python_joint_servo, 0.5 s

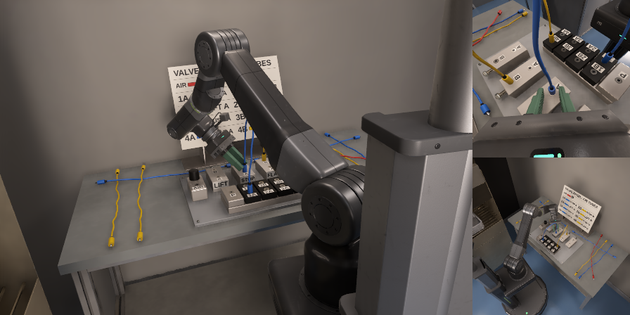R joints -29 61 62 -22 97 154, 575 124 71, -34 -62 -71, -87 49 -1, 29. Torso joints 465. Base. Camera -451 244 523, 92 -9 -38, -13 -99 -7
arm.servo_j([-0.510, 1.066, 1.076, -0.385, 1.689, 2.686])
arm.gripper.move(0.029)
torso.move(0.465)
base.move(0.000, 0.000, 0.000)

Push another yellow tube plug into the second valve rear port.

arm.servo_j([-0.594, 0.974, 0.976, -0.373, 1.676, 2.495])
